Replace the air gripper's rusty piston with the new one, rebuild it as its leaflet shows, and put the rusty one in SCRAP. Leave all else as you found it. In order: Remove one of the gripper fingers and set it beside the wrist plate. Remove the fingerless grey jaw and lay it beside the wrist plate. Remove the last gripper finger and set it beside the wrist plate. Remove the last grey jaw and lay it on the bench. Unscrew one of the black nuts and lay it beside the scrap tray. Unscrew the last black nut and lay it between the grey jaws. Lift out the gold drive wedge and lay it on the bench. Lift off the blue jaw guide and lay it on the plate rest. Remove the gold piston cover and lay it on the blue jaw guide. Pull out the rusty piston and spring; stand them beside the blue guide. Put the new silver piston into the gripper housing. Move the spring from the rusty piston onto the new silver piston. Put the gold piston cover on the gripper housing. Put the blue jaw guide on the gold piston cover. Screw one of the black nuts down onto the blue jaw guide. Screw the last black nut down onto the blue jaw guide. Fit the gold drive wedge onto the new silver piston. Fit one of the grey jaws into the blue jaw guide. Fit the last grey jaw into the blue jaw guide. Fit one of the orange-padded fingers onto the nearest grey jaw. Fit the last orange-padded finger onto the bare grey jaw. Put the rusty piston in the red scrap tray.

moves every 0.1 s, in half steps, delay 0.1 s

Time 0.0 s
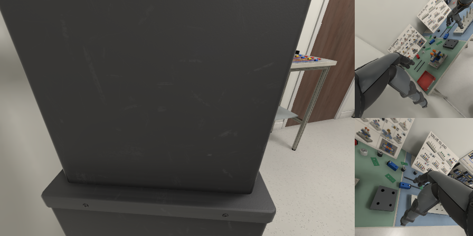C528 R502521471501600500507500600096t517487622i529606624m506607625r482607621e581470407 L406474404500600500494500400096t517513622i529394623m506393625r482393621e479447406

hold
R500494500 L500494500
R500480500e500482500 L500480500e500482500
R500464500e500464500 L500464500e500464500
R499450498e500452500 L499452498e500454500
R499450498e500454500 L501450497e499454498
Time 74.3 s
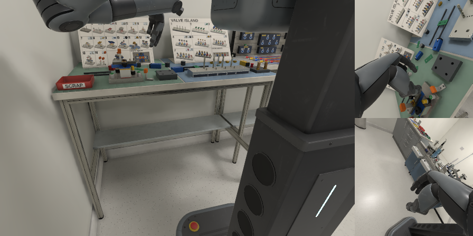C528 R653507442500600500578500438036t517521624i526573624m506573624r487540567e676432388 L475518465474597501492499400024t517481623i526426625m506456574r487460566e437490365

L506472508495516463500
L504480505497510473500
L503488503499506483500
hold
hold
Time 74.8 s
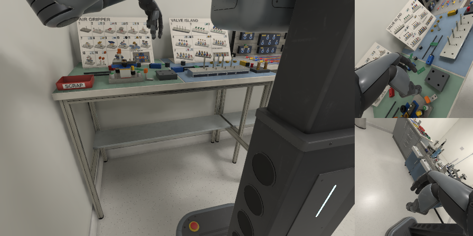C528 R653507442500600500578500438036t517521624i526573624m506573624r487540567e676432388 L478512467500600500480500402024t517481623i526426625m506456574r487460566e436490364

L500500500
hold
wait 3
B502500504
B508500515
B516500531
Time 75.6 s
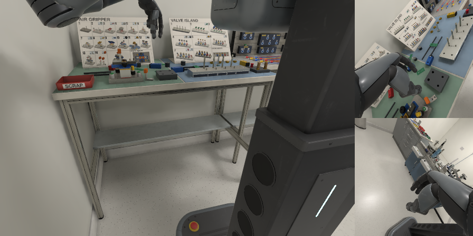C528 R653507443500600500579500438036t517521624i526573624m506573624r487540567e675432391 L477512466500600500481500402024t517481623i526426625m506456574r487460566e436490364

R496500506 L495504504 B523501547
R493500509 L493506505499500498500 B530502559
L493504503 B534502567
B537502569
R497500499 B536502569
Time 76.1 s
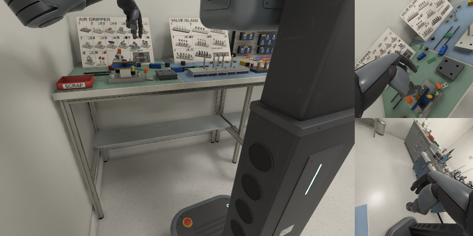C528 R626507474500600500589500455036t517521624i526573624m506573624r487540567e658432430 L450512461500600500501500400024t517481623i526426625m506456574r487460566e430490351

B534502566
B531502559
B525501546
R503498497 B518501532
L506496498 B509500516
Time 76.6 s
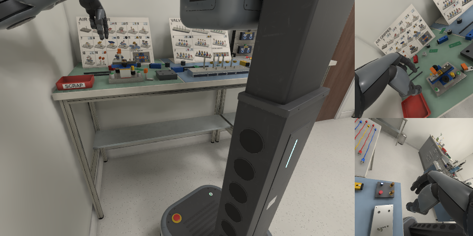C528 R594507499500600500597500474036t517521624i526573624m506573624r487540567e637433459 L423512451500600500522500402024t517481623i526426625m506456574r487460566e427490340

R509500496 L508496499
hold
hold
hold
hold
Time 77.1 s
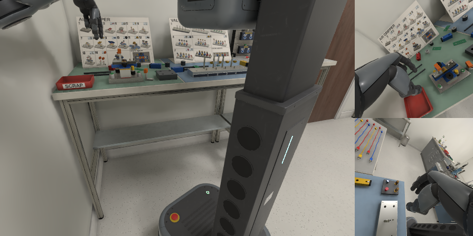C528 R590507502500600500597500477036t517521624i526573624m506573624r487540567e634432463 L421512449500600500524500403024t517481623i526426625m506456574r487460566e427490339

hold
R501498497
hold
hold
hold
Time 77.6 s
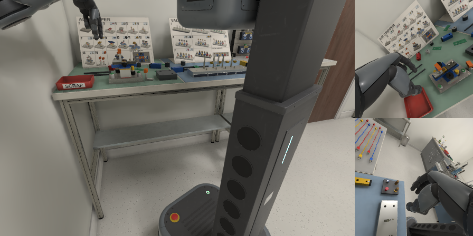C528 R590507501500600500597500477036t517521624i526573624m506573624r487540567e634432462 L421512449500600500524500403024t517481623i526426625m506456574r487460566e427490339

Lt500502501i500498501m500500502
Lt500509502i501489502m500498514
Lt500520501i502478501m500487534
Lt500526499i502476499m500458545
Lt500523497i502480497m500445534
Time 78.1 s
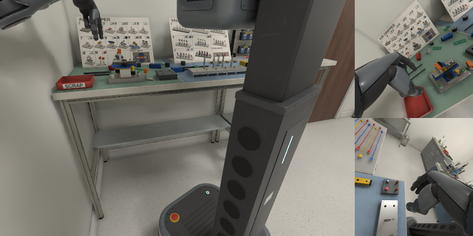C528 R590507502500600500597500477036t517521624i526573624m506573624r487540567e634432463 L420512449500600500524500403048t517495625i528409627m506451600r487460566e427490338

Li501489497m500451515
Lm500472502
hold
Lt501500500i500499500m500499500
R491500499500496500500 L497502499500506500500t500494502i500505501m500508500
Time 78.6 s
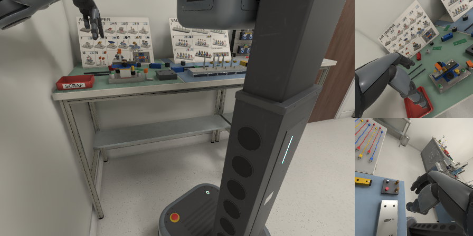C528 R590507502500600500597500477036t517521624i526573624m506573624r487540567e634432463 L420512449500600500524500403096t517513622i529397624m506394625r487460566e427490338

R477500497500490500500 L491504499500514500500t500489502i499510501m500512500
R451500497500478500500 L480508499500526500500t500487501i499512500m500511500
R424500495500466500500 L470512500502540499500t500487500i499509499m500512500
R398502490500456500500 L465514499502546499500t500490500i499509500m500512500
R381502489500448500500 L469512498500544500500t500489500i499511500m500512500
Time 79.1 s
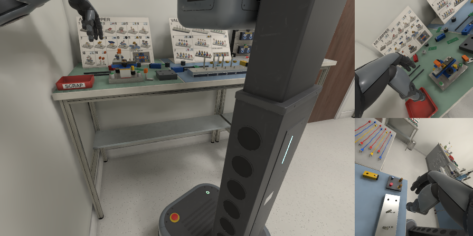C528 R577507501500600500600500497036t517521624i526573624m506573624r487540567e627435474 L416514449500600500501500400071t517497624i527410625m506410625r487460566e426488339

R370500489500444500500 L475508497500534500500t500487500i499512500m500512500
R368500490501442502500 L484506498500524500500t500489500i499511500m500511500
R369502487501444502500e396518569 L493504499502512499500t500491500i500505500m500505500
R371502486501442502500e393506555 Lt500498500i500504500m500504500
R372502484500442500500e384484539 L500500500500500500500t500497500
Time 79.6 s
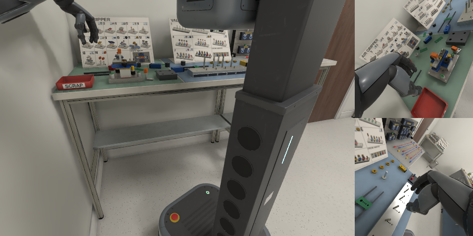C528 R542507498500600500588500547036t517521624i526573624m506573624r487540567e601441494 L411516449500600501478501403040t517482624i526425625m506425625r487460566e425488341

R370504478500442500500e383464525 L500500500t500500499i500503500
R372506473501444502500e383458510 Lt500493499i500505499m500504499r500500499
R375508465501446502500e388472501 Lt500498500i500502500m500501500r500500501
R380512457499448503500e394488496 Li500499500m500499500
R383516449499450503500e397502491 Lr500500501
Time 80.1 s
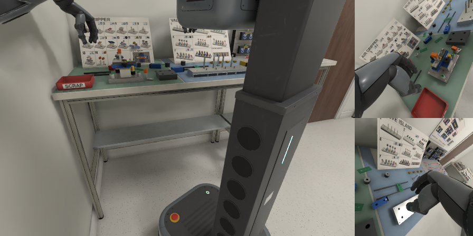C528 R508509492501600500553499585036t517521624i526573624m506573624r487540567e569434498 L411516449500600500478500403033t517478623i526429625m506429625r487460566e425488341

R384518444499450503500 Lt500501500
R385520442499452503500
R384520440499452503500
R384520440499452503500
R390518444501454502500
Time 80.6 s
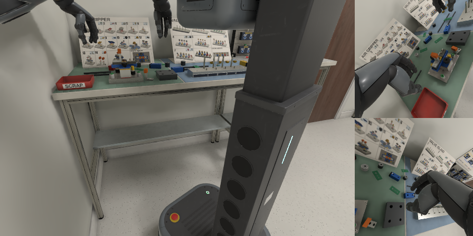C528 R476514477501600500511500599036t517521624i526573624m506573624r487540567e543437492 L411516449500600500478500403036t517479623i526427625m506427625r487460567e425488341

R399516449501456502500
R413514456499462503500
R429512464499470503500
R449508476500478504500
R466506486500486504500
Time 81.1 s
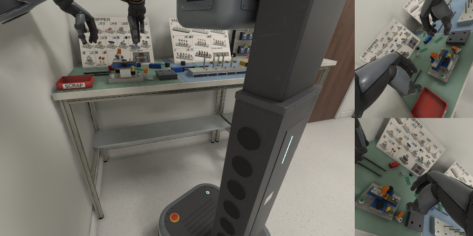C528 R453518465501600500476500597036t517521624i526573624m506573624r487540567e529441484 L411516449500600500478500403036t517479623i526427625m506427625r487460567e425488341

R482502494499492503500
R493500499
hold
R501500502
hold
hold
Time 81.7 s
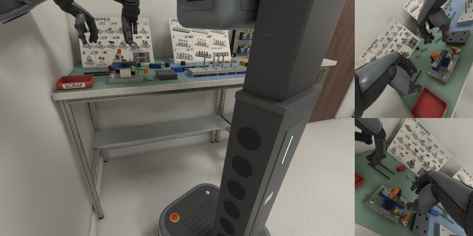C528 R449519463500600500471500596036t517521624i526573624m506573624r487540567e528441483 L411516449500600500478500403036t517479623i526427625m506427625r487460567e425488341

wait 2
R500502500t500502500
R503510501
R505524502500498500500t501507499i500498500m500498500r500500499
R503540503t500501500i500499500r500499500
R503556503t500504499i500499500r500500499
R503562501t501510498i500496499m500496499r500500498
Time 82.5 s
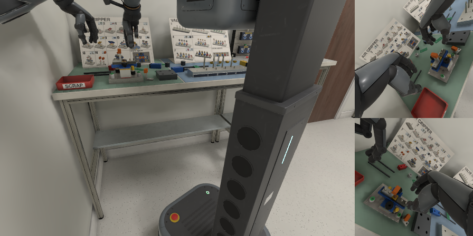C528 R450525464500600500470500596030t517525623i526572624m506572624r487540566e527445484 L411516449500600500478500403036t517479623i526427625m506427625r487460567e425488341

R500558500t500501500i500500501m500499500r500501500
R500546500t500495501i500500501r500500501
R501536497m500501501
R502526499
R500518500
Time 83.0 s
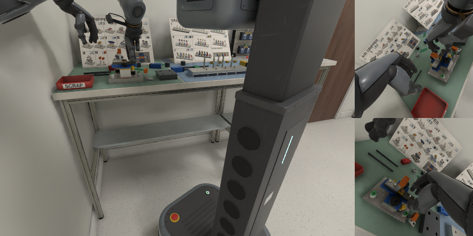C528 R450538464500600500470500595031t517524624i526571625m506570624r487540566e525451482 L411516449500600500478500403036t517479623i526427625m506427625r487460567e425488341

R500510500
hold
hold
Rt500504500i500496500m500497500
Rt500509500i499490500m500491500
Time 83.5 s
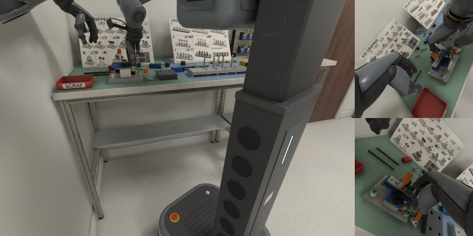C528 R450540464500600500470500595030t517523624i526570625m506570625r487540566e525452482 L411516449500600500478500403036t517479623i526427625m506427625r487460567e425488341

Rt500505500i500495500m500497500
Rt500506499i500497499m500498499r500500499
Rt500506498i500498498m500499498r500500498
Rt500508498i500495499m500496499r500500497
hold
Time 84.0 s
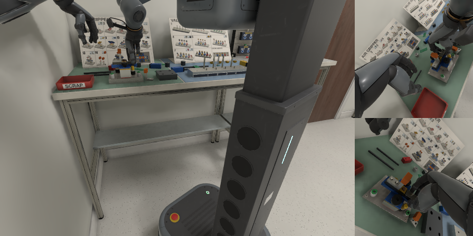C528 R450540464500600500470500595019t517530623i525565624m506565624r487540565e525452482 L411516449500600500478500403036t517479623i526427625m506427625r487460567e425488341

hold
Ri500497499r500501499
R500502500
R500498500t501505499
R500492500
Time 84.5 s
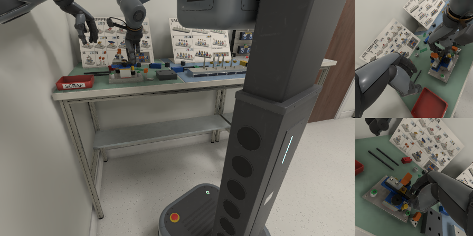C528 R450540464500600500470500595016t517531623i525564624m506564624r487541563e525452482 L411516449500600500478500403036t517479623i526427625m506427625r487460567e425488341

R500488500t501506499i500497499m500497499r500500499
R500488500t501507498i500496499m500497499
R502492499t500506498i500496499m500497499r500500498
Rt500501500i500498500m500499500r500500499
hold
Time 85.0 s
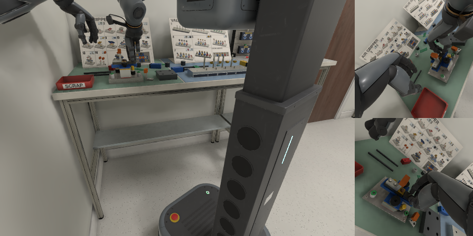C528 R450537464500600500470500595007t517537622i525560624m506561623r487541561e525451483 L411516449500600500478500403036t517479623i526427625m506427625r487460567e425488341

Rt500500501r500500501
Rt500502500i500499500m500499500
Rt500503499i500498499m500498499
Rt500504499i500497499m500497499r500500499
Rt500505498i500497499m500497499
Ri500497500m500496499r500500498
Rt501507498
hold
R500502500t500502499i500501500m500500499r500500501
Rt500492501i501508501m500506500r500499504
Rt500485502i501513501m500510501r500500506
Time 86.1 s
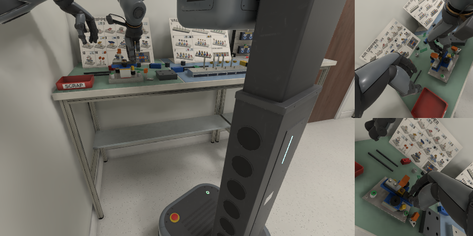C528 R450537464500600500470500596004t517538622i524558623m506560623r487541561e525450483 L411516449500600500478500403036t517479623i526427625m506427625r487460567e425488341

Rt500485502i501513502m500510502r500499505
Rr500500503
Ri500502500m500502500
hold
hold
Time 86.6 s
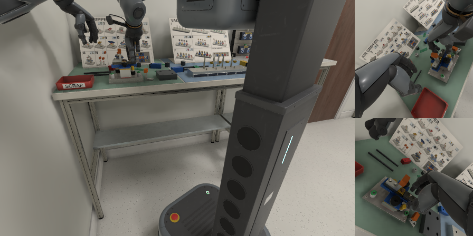C528 R450537464500600500470500595031t517523624i526570625m506570624r487540566e525451483 L411516449500600500478500403036t517479623i526427625m506427625r487460567e425488341

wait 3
R500502500505500502500
R500502500510500502500
R499504498512502504500
R500506500510502504500
R500510500508500503500
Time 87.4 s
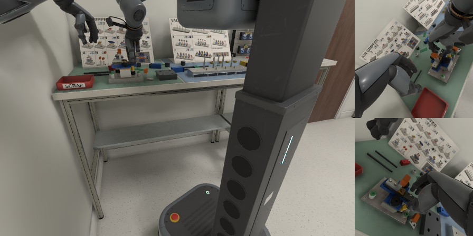C528 R450538464498600507471493595031t517523624i526570625m506570624r487540566e523451481 L411516449500600500478500403036t517479623i526427625m506427625r487460567e425488341

R500512500
hold
R502504499
Rt500504500i500497500m500497500
Rt500509500i499492500m500492500
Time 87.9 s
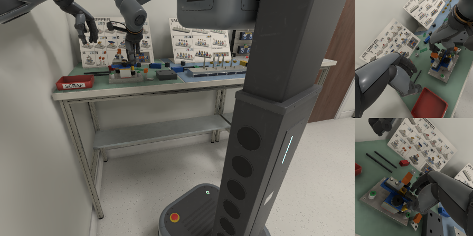C528 R450540464497600509471490595031t517523624i526570625m506570624r487540566e522451480 L411516449500600500478500403036t517479623i526427625m506427625r487460567e425488341

Rt500512500i499488500m500488500
Rt500505499i500498499m500498499
R500504504t500501500i500498500m500499500
Rt500504500i500495499
Rt500503500i500495500m500499500
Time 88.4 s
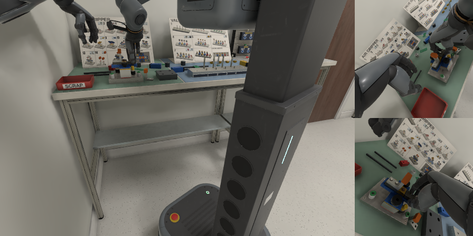C528 R450539464497600509471490595017t517530623i525564625m506564625r487540566e522451480 L411516449500600500478500403036t517479623i526427625m506427625r487460567e425488341

Rt500504500i500495500
Rt500505498i500495498m500495498
Rt501513496i499491497m500491497r500500497
Rt502520493i499487496m500488496
Rm500490496r500500497
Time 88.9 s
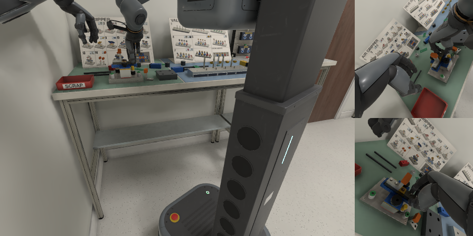C528 R450539464497600509471490595012t517533623i525561625m506562624r487540565e522451480 L411516449500600500478500403036t517479623i526427625m506427625r487460567e425488341

Ri499490497r500500497
Rr500500497
Rt502515495i499492497
Rt501507498i500496499m500497499r500500501
Rt501500500i500499500m500501500
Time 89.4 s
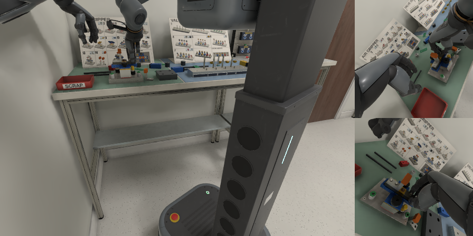C528 R450539464497599510471490595008t516535623i525560625m506560624r487540561e522451480 L411516449500600500478500403036t517479623i526427625m506427625r487460567e425488341

Rt500499500i500501500
Rt500499500m500502500
Rt500498500i500503499m500502500r500500501
Rt500493500i501507499m500506500r500500502
Rt500493500i501507499m500506500r500500503
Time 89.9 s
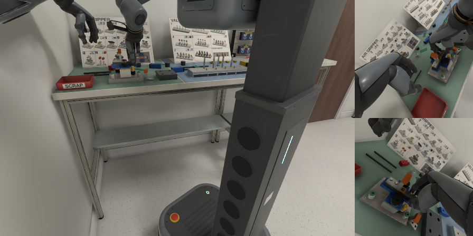C528 R450540464497600509471490595019t516530623i525565625m506565624r487540563e522451480 L411516449500600500478500403036t517479623i526427625m506427625r487460567e425488341

Rt500494501r500500503
Rt501495501i500502500
Rm500501500
R500494500t501496501
R500484500t501496500
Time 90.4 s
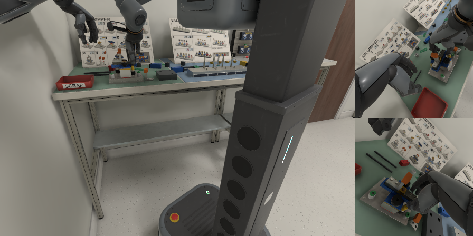C528 R450540464497600509471490595030t517524623i526570624m506570624r487540566e522451480 L411516449500600500478500403036t517479623i526427625m506427625r487460567e425488341

R498472501497500497500t500498500
R498466501490500498500t500501500
R496472502488500496500
R498482501488500496500
R498492501
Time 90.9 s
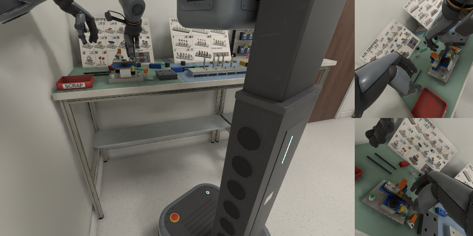C528 R449533464500600501471499596031t517523624i526570624m506570624r487540566e525448482 L411516449500600500478500403036t517479623i526427625m506427625r487460567e425488341

R498498501497500499500
hold
hold
hold
hold
hold
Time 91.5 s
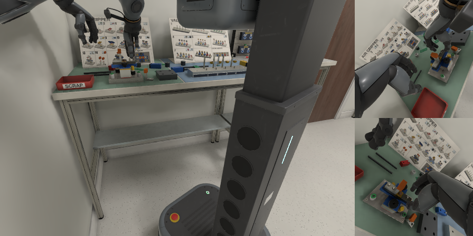C528 R449533464500600500471500596031t517523624i526570624m506570624r487540566e525448483 L411516449500600500478500403036t517479623i526427625m506427625r487460567e425488341

R503500501
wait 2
R500500500
Rt499498500i500503501m500499499
Rt499489502i501513503m500488492
Rt499477501i502524502m500476475
Rt500470498i503529498m500477461
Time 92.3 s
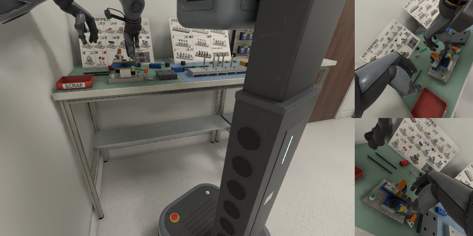C528 R449533464500600500471500596038t516516625i526579627m506563619r487540566e526448483 L411516449500600500478500403036t517479623i526427625m506427625r487460567e425488341

Rt501475496i502522496m500487466
Rm500496479
Rm500498492
Ri500501500m500499494
Rt500499500m500501496
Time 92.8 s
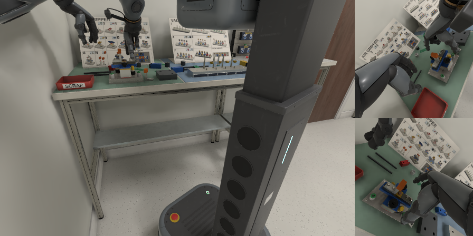C528 R449533464500600500471500596070t517488622i529605623m506543579r487540566e526448483 L411516449500600500478500403036t517479623i526427625m506427625r487460567e425488341

Rm500501497
Rt500505502i500498501
R500504500t500514502i500494501
R499512498t500517499i499489501
R499512498t500513497i499488501
